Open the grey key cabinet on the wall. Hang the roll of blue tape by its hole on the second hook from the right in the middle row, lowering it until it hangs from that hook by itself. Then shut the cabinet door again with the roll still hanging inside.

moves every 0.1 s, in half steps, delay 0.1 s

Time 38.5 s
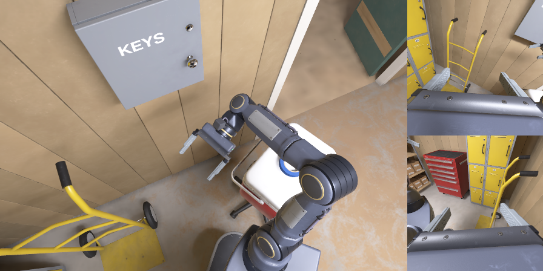C567 R486694305435540435427492568110e562642281 L473681164439535571570482569110e583677136

hold
R498500499
R495500502504502501500
R489502507509506503500
R481502512515508505500 L499500497
R475504517518512509500
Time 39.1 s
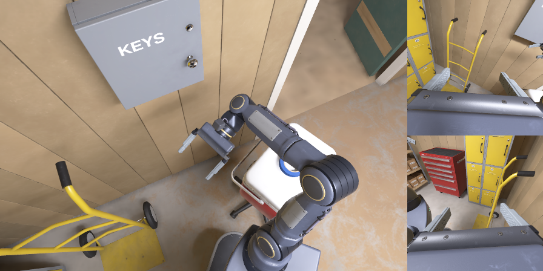C567 R484694306433541438429489569110e563642281 L473681164439535571570482569110e583677136

R468504525524516511500
R463502532530520511500
R461496539536522513500
R461492546540524514500
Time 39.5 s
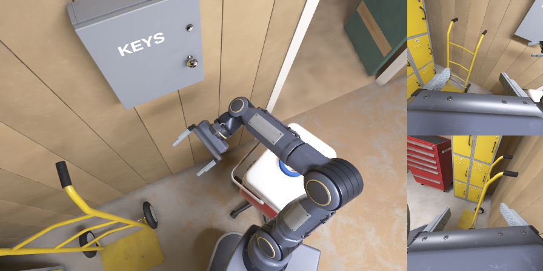C567 R478695311424546454439471573110e564642279 L472681164439535571570482569110e583677136

R464488553543526515500
R466480560548530515500e526500480
R472474567550532515500e530502481
R480466569550534513500e533502480
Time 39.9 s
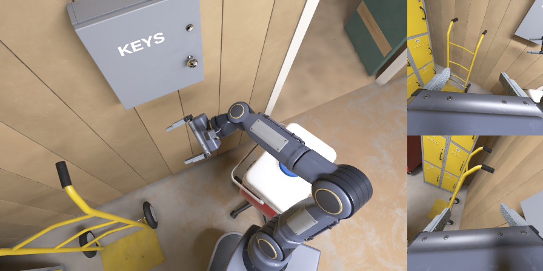C567 R470692323413547485457442569110e568641275 L472681164439535571570482569110e583677136

R491458573551536512500e531502479
R501452570549538511500e533504480
R513446572549540511500e534506480
R524444566548540508500e534508482
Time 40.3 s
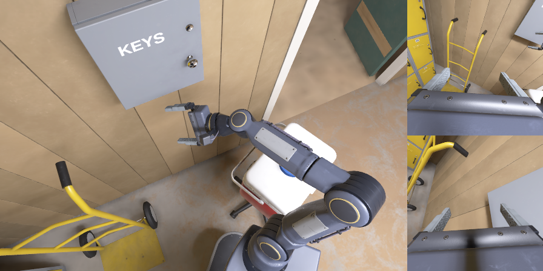C567 R469683337410538523479418553110e574642271 L472681164439535571570482569110e583677136

R533440563546542508500e533508484
R542440555540540506500e532508488
R550442551537540503500e531510490
R554448545534540501500e530510494
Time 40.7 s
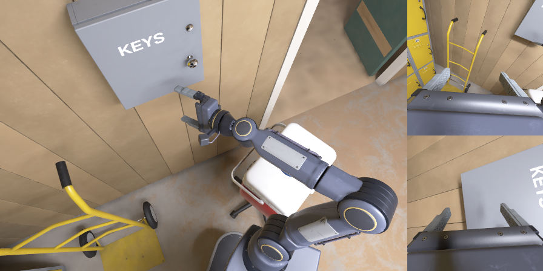C567 R476671350420521556494404528110e581643268 L472681164439535571570482569110e583677136

R557454537529538502500e527512495
R556458528525534502500e525510496
R552466520521530501500e522510497
R547470517517526500500e518508498
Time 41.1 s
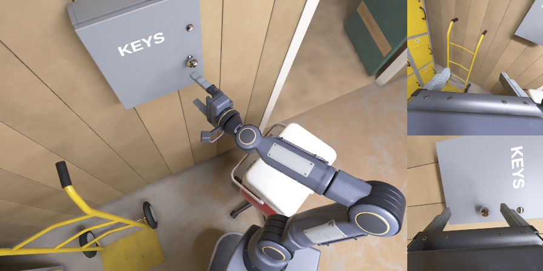C567 R488662357437507578500400509110e587646266 L473681164439535571570482569110e583677136

R540476512513522498500e515508499
R531482509509518499500e511506500
R521488505506512500500e508504501
R512494502
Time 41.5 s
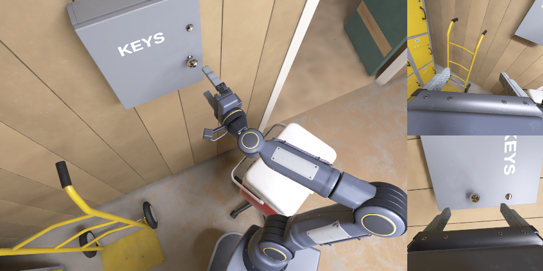C567 R496658359449501586500400501110e590647266 L473681164439535571570482569110e583677136

R504498501500502500500
hold
hold
hold
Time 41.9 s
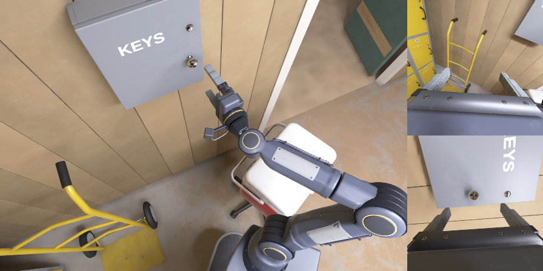C567 R497657359451500587500400500110e590647266 L473681164439535571570482569110e583677136

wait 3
R497498497
hold
R498500499
hold
R498500499500500500460
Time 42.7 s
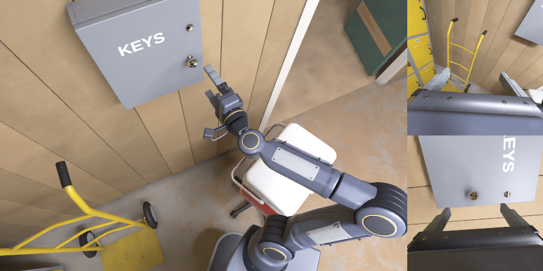C567 R497657359451500587500400500110e590647266 L473681164439535571570482569110e583677136

R490500509500500500460
R481502523500500500460
R468504544
R455506561503500499460
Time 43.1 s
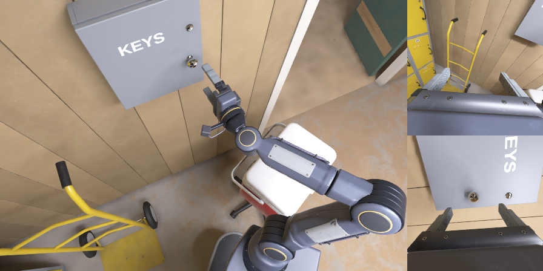C567 R494658362451500587500400500095e588646268 L473681164439535571570482569110e583677136

R452504564503500499471
R458504559
R469500546
R477500534
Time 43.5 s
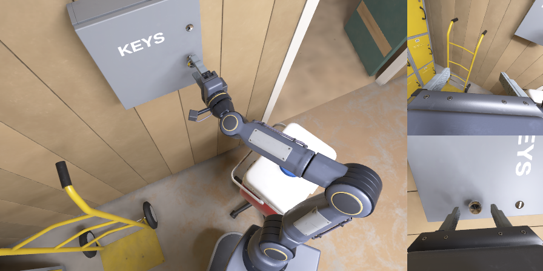C567 R486659375451500587500400499060e576643275 L472681164439535571570482569110e583677136

R489498519
hold
hold
R501498498500500500460
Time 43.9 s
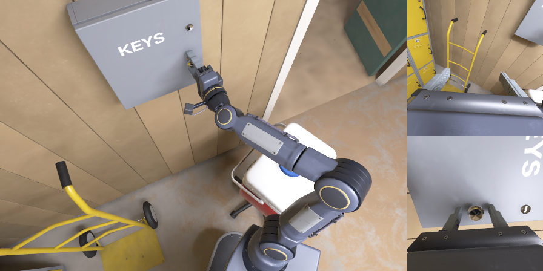C567 R483659379451500587500400499058e570643278 L472681164439535571570482569110e583677136

R499500497500500500460
R498500499500500500460
hold
R500498500500500500460
R501502498500500500490
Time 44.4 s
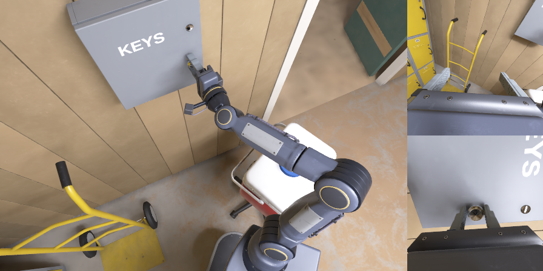C567 R483658379451499587500400499033e570643278 L472681164439535571570482569110e583677136

R501502498500500500490
R501502498500500500490
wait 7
R502502494
R507502479
R513502458499498502500
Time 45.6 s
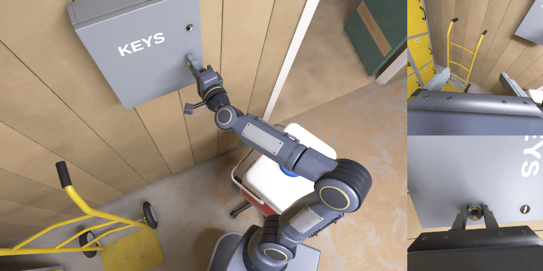C567 R483658379451500587500400499033e570643278 L472681164439535571570482569110e583677136

R516502431497492501500
R514502412497490501500
R509500397496488501500
R502498392496488501500
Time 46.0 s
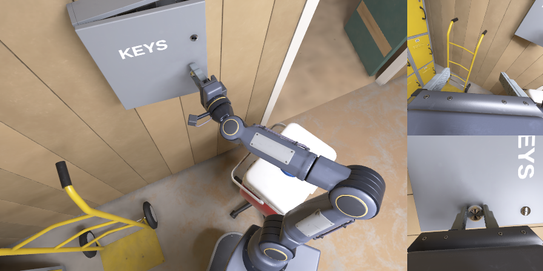C567 R486658367449500586500400500034e579644274 L472681164439536571570482569110e583677136

R492498391496486499500
R482496394496488499500
R473496395496486499500
R466494399498486499500
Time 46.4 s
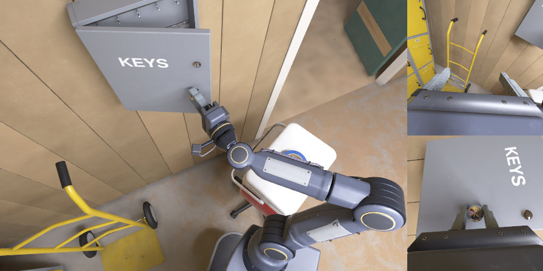C567 R485658346444500583501400501034e590647268 L472681164439536571570482569110e583677136

R457492400498486499500
R448492406500488500500
R438490406499486502500
R434490415497486501500
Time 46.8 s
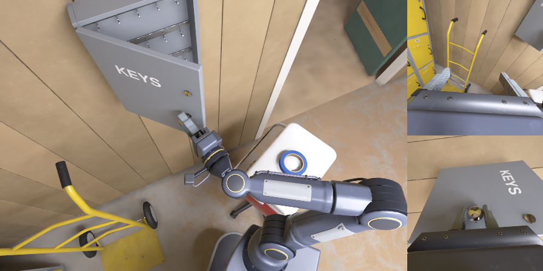C567 R477658326438500579500400500033e590648269 L472681164439536571570482569110e583677136

R432490423499486502500
R437488438497488501500
R448488454
R466488471499494502500
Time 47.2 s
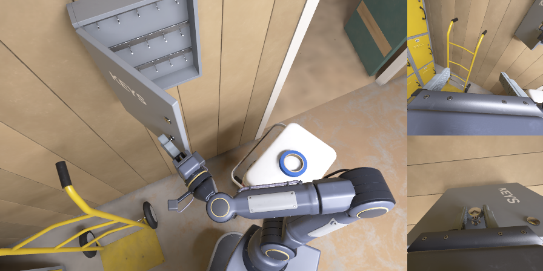C567 R465658311433500574500400500034e581645275 L472681164439536571570482569110e583677136

R484488486
hold
hold
R501498498500500500500
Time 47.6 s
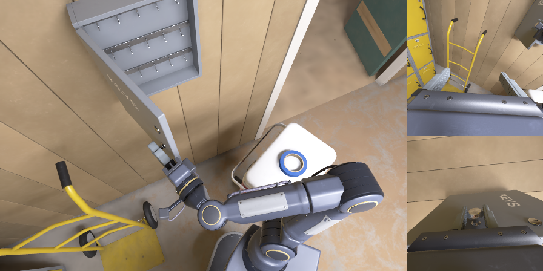C567 R460658307432500573500400500034e576644277 L472681164439536571570482569110e583677136

hold
hold
hold
hold
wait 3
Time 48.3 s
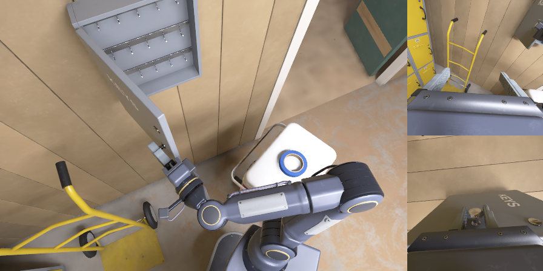C567 R460658307432500573500400500033e576644277 L472681164439535571570482569110e583677136

hold
R501498498500500500525
hold
hold
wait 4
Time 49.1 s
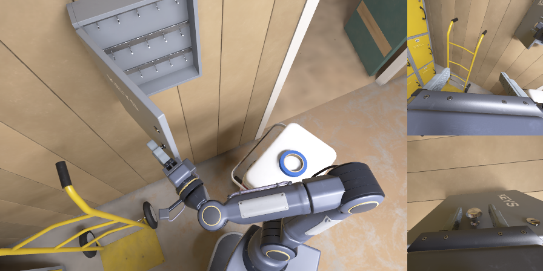C567 R460658307432500573500400500058e576644277 L473681164439535571570482569110e583677136

hold
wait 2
R511496487497498501497
R527492471497500503500
R550490450496502505500
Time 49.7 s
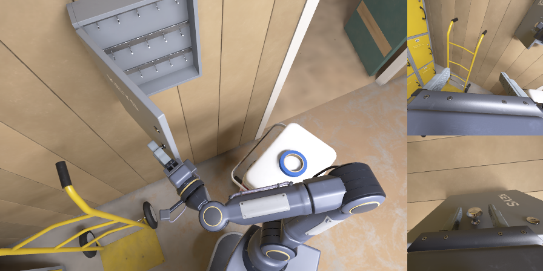C567 R462658305431500573501400501058e577644277 L472681164439535571570482569110e583677136

R562496437497504503500
R575500427496506505500
R580506429494510506500
R580518452487518512500
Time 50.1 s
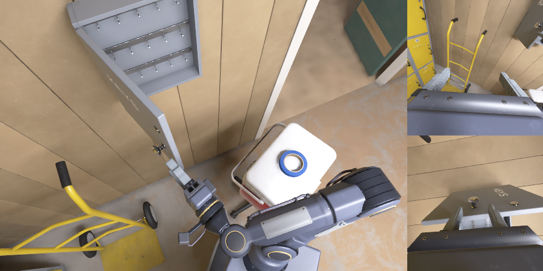C567 R475657292434500575504400504055e586647275 L472681164439535571570482569110e583677136

R574530483481524517500
R566538511478528520500
R557542526478528520500
R552544533478528520500
